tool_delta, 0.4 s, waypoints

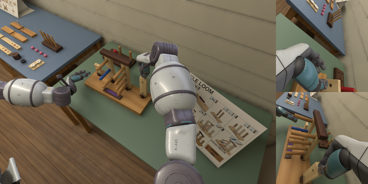R 15 625 567, -1 100 -1, -46 1 89, 0, tips 20 51 153, 25 63 155, 9 55 80. L -362 743 694, 63 17 75, 71 -50 -49, 28, tips 21 -34 153, 33 -82 155, 9 -82 155. Base. Camera 1637, -2 81 59, 100 3 0

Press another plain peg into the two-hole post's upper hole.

R500500505t505527489i505473487m500501498 L500500500500500500499t500500500m500500500 B500500500
